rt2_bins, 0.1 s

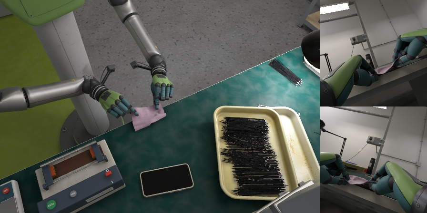R 413 33 29, 81 29 -50, 56 -14 82, 0, tips 15 37 124, 18 50 125, 6 45 63, -11 43 56, -22 42 51. L 431 124 7, 62 -63 -47, -52 12 -85, 0, tips 15 -40 125, 16 -54 126, 6 -43 72, -10 -41 64, -21 -39 58. Camera 796 -202 783, -39 37 -85, 66 75 2

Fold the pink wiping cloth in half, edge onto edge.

0 128 128 128 128 128 128 255 128 128 128 128 128 128 128 128 128 128 128 128 128 128 128 128 128 128 128 128 128 255 128 128 128 128 128 128 128 128 127 128 128 127 128 128 128
